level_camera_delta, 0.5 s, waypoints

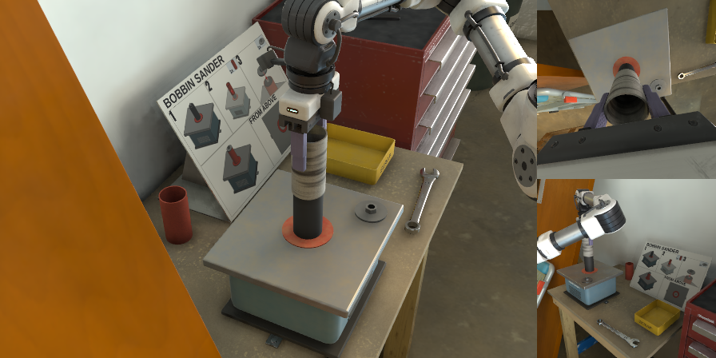R 48 560 795, -1 100 0, 49 0 87, 55. Base. Camera 877, -2 61 79, 100 3 0

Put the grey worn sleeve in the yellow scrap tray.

R502439505500500500495 B500500500
